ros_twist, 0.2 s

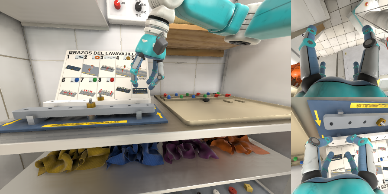R 415 -221 111, 36 5 -93, 88 32 36, 50, tips 0 -32 123, 32 0 123, 0 32 123, -31 0 123. L 296 340 127, -1 0 -100, 0 -100 0, 126, tips 0 73 123, 73 0 123, 0 -73 123, -73 0 123. Base. Head -34 12. Camera 155 -53 127, 81 -55 -20, -56 -83 0

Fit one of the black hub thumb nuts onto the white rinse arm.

right_twist: {linear: {x: -0.043, y: -0.226, z: -0.027}, angular: {x: 0.05, y: -0.02, z: -0.01}}
right_gripper: {position: 0.050}
right_thumb: {thumb_x: 0.000, thumb_y: 0.000, thumb_z: 0.000}
right_index: {index_x: 0.000, index_y: 0.000, index_z: 0.000}
right_middle: {middle_x: 0.000, middle_y: 0.000, middle_z: 0.000}
right_ring: {ring_x: 0.000, ring_y: 0.000, ring_z: 0.000}
left_twist: {linear: {x: 0.000, y: 0.000, z: 0.000}, angular: {x: 0.00, y: 0.00, z: 0.00}}
left_gripper: {position: 0.126}
left_thumb: {thumb_x: 0.000, thumb_y: 0.000, thumb_z: 0.000}
left_index: {index_x: 0.000, index_y: 0.000, index_z: 0.000}
left_middle: {middle_x: 0.000, middle_y: 0.000, middle_z: 0.000}
left_ring: {ring_x: 0.000, ring_y: 0.000, ring_z: 0.000}
cmd_vel: {linear: {x: 0.000, y: 0.000}, angular: {z: 0.00}}
head: {pan: 0.00, tilt: 0.00}
